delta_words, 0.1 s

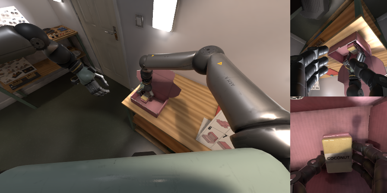R 9 623 463, 0 100 0, -81 0 59, 49, tips 0 -34 145, 23 33 147, 0 33 146, -23 33 146. L -224 411 352, 50 86 -4, -7 9 99, 39, tips 0 30 145, 23 -28 147, 0 -28 146, -23 -28 146. Base. Head -4 54. Camera 1501, 0 81 59, 100 0 0

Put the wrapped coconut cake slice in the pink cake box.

R right 0 open 2t500499500i500501500m500501500r500501500 L right 0 open 1t500500500i500500500m500500500r500500500 B500500500
